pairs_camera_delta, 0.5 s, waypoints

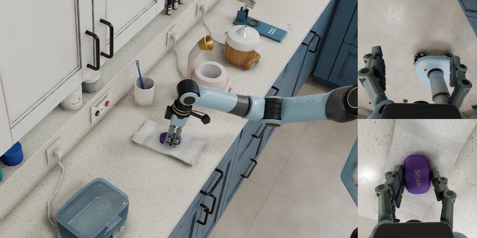R -29 66 1898, -25 66 70, 6 -72 70, 49. L 84 653 1412, -9 69 71, -27 -71 65, 104. Camera 1430, 9 -69 -71

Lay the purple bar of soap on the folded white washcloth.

R: position x=+0 y=+0 z=-1 grip=+19 | L: position x=+0 y=+0 z=+0
